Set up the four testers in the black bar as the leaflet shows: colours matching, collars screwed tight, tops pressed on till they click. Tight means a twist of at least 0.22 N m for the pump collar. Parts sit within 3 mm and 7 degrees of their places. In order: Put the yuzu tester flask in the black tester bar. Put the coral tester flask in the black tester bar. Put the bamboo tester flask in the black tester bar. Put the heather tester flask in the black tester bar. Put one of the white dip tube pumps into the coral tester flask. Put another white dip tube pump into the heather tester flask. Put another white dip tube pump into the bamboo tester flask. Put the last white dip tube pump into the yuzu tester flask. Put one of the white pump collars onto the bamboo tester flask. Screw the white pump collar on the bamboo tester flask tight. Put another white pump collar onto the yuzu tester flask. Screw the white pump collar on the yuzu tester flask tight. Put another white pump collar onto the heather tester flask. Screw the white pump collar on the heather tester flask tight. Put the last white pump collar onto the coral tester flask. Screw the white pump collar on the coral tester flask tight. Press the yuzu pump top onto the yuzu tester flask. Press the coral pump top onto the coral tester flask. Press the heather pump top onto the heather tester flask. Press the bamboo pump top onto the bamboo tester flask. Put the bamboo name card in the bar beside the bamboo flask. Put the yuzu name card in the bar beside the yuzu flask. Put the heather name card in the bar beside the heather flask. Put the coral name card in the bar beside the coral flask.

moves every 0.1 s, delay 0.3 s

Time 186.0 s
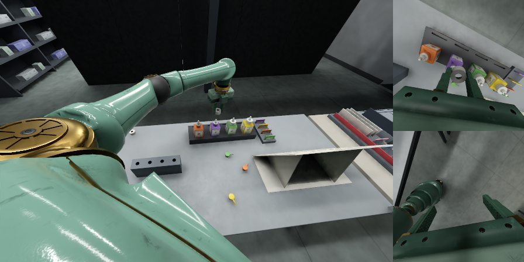C549 R636554167500600500577500436110e610518232 L528614382499600500595501531033e466558344 E539549

hold
L499503496
L498506492
L497508490500500499500
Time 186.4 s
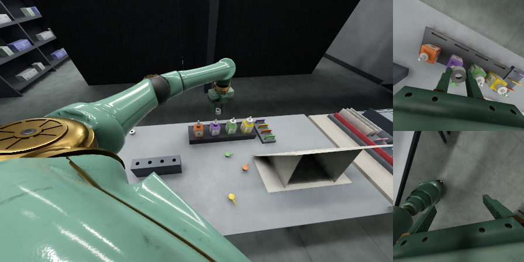C549 R636554167500600500577500436110e610518232 L528614382499600500595500531033e467558344 E539549

L497508490
L498507491500500499500
L498508492
L498511494
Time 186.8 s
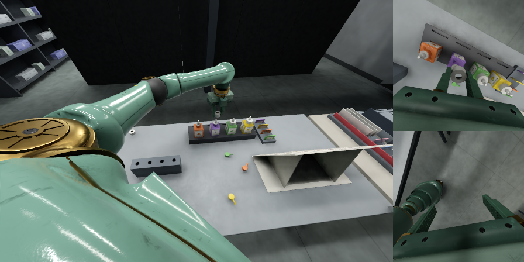C549 R636554167500600500577500436110e610518232 L528617379500600500595500531033e464560344 E539549

L499513498
L500514499
L500513500
L500513500
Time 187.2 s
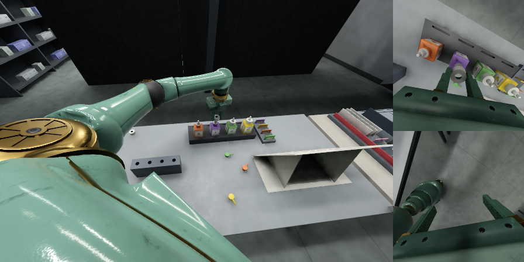C549 R636554167500600500577500436110e610518232 L527621376501600500595499531033e461562344 E539549

L499512500
L499507500
hold
hold
